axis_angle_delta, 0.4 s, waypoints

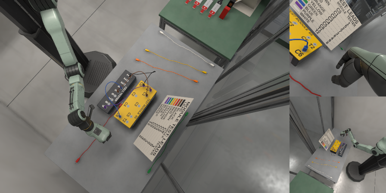R 538 -571 164, -7 -17 -98, 97 -24 -2, 15, tips 20 32 149, 20 81 150, 8 52 89, -13 49 79. Base. Camera 781 -509 1289, -6 21 -98, 96 29 0

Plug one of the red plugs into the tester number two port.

position: -7.3 -11.7 -4.3; rotation: -0.97 0.21 -0.13 21.6; gripper: 1.6; thumb: 0.0 0.0 0.0; index: 0.0 0.0 0.0; middle: 0.0 0.0 0.0; ring: 0.0 0.0 0.0
base: 0.0 0.0 0.0
